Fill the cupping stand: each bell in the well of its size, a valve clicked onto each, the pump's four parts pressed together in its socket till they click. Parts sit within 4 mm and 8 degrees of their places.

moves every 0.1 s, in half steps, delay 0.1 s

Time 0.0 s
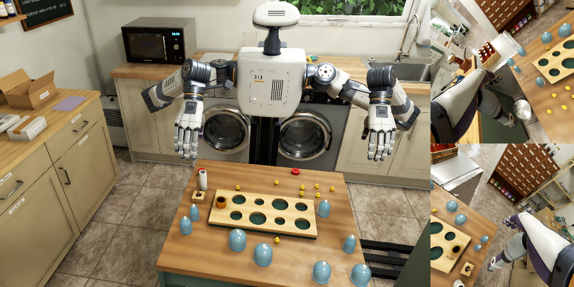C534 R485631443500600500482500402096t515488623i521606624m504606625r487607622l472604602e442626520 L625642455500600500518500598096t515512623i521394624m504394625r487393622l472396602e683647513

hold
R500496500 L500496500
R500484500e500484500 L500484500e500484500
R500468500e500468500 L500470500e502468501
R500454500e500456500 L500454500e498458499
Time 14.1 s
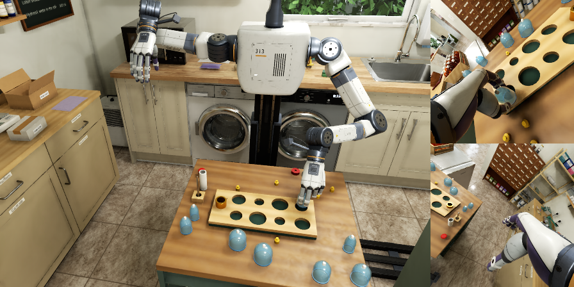C534 R443597511500600500482500402096t515488623i521606624m504606625r487607622l472604602e424588605 L578692448500600499532501595033t515477624i524428625m506429625r490457556l478459551e656657515

L500488500t502477493i498514497m500509497r499499499
L500478500t502481495i499512497m501507498
L501480498
L500492500
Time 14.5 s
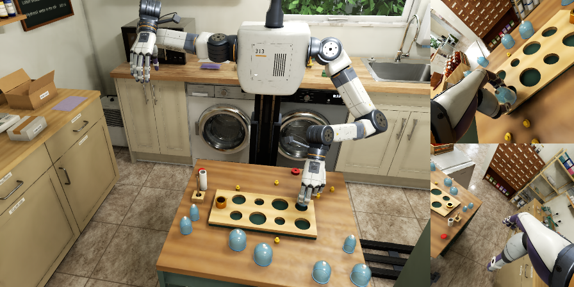C534 R443597511500600500482500402096t515488623i521606624m504606625r487607622l472604602e424588605 L578689448500600499532501595034t515477624i524428625m506429625r490457555l478458551e656656515

hold
hold
hold
L500504500
L500510503
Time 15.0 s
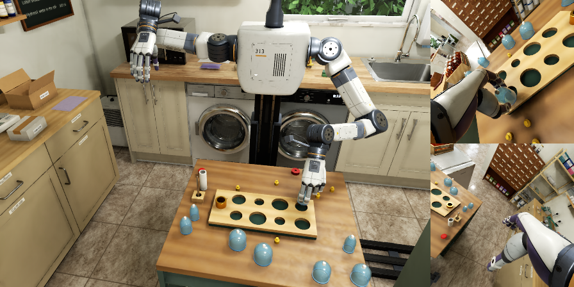C534 R443597511500600500482500402096t515488623i521606624m504606625r487607622l472604602e424588605 L578689448500600500532500595034t515477624i524428625m507429625r490457555l478458551e656656515

L500514503
L499512502
L500510500
L500512500
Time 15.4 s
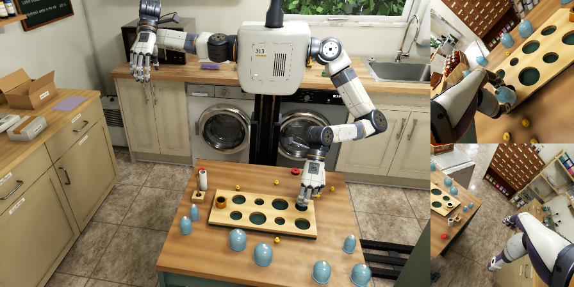C534 R443597511500600500482500402096t515488623i521606624m504606625r487607622l472604602e424588605 L578692448500600500532500595034t515477624i524428625m507429625r490457555l478458551e656657516

L501512498
L500514500t503479494
L500518500t503475493i498513497m499509497
L501500498t504472492i498515497m499510497
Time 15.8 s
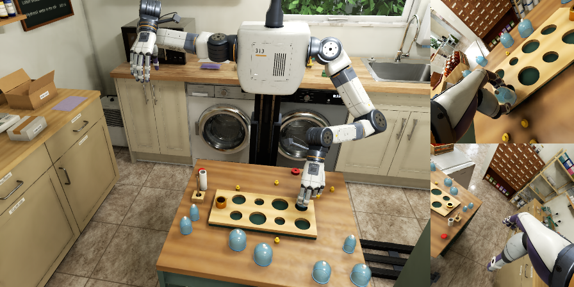C534 R443597512500600500482500402096t515488623i521606624m504606625r487607622l472604602e424588605 L578692448499600499532501595033t515477624i524428625m506430624r490457555l478458551e656657516

hold
Li498515496
hold
hold
